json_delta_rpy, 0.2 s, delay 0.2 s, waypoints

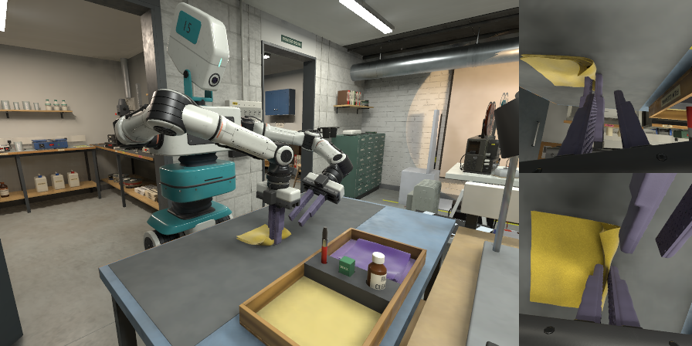R 437 1 17, -6 0 -100, 100 0 -6, 9. L 470 66 70, -12 -82 -56, 98 -1 -21, 26. Base. Camera 892 -532 364, -68 70 -20, 72 70 -1

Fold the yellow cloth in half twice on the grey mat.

{"right": {"position": {"x": -3.4, "y": 0.2, "z": -2.2}, "rotation": {"roll": -0.1, "pitch": 0.0, "yaw": 0.1}, "grip": 0.04}, "left": {"position": {"x": -0.2, "y": -0.1, "z": -0.7}, "rotation": {"roll": -0.2, "pitch": 0.1, "yaw": 0.0}}, "base": {"forward": 0.3, "left": -0.1, "turn_left": 0.0}}
